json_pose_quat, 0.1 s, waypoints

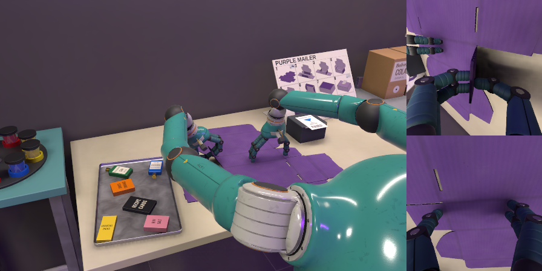R 679 -55 18, 12 1 -99, -2 100 1, 117, tips 0 -68 145, 12 67 146, -12 66 147. L 710 148 30, 11 -59 -80, -1 80 -60, 0, tips 0 7 123, 12 -10 126, -12 -10 126. Base. Camera -347 453 713, 85 -21 -48, -25 -97 -1
{"right": {"position": [0.679, -0.055, 0.018], "rotation": [0.060, -0.008, 0.998, 0.006], "gripper": 0.117, "thumb": [0.000, -0.068, 0.145], "index": [0.012, 0.067, 0.146], "middle": [-0.012, 0.066, 0.147]}, "left": {"position": [0.710, 0.148, 0.030], "rotation": [0.049, -0.021, 0.948, -0.314], "gripper": 0.000, "thumb": [0.000, 0.007, 0.123], "index": [0.012, -0.010, 0.126], "middle": [-0.012, -0.010, 0.126]}, "base": [0.000, 0.000, 0.000]}

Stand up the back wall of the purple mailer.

{"right": {"position": [0.679, -0.055, 0.007], "rotation": [0.060, -0.007, 0.998, -0.003], "gripper": 0.102, "thumb": [0.000, -0.062, 0.147], "index": [0.012, 0.060, 0.149], "middle": [-0.012, 0.065, 0.147]}, "left": {"position": [0.710, 0.148, 0.027], "rotation": [0.050, -0.021, 0.948, -0.313], "thumb": [0.000, 0.000, 0.121], "index": [0.012, -0.003, 0.124], "middle": [-0.012, -0.003, 0.124]}, "base": [0.000, 0.001, 0.000]}
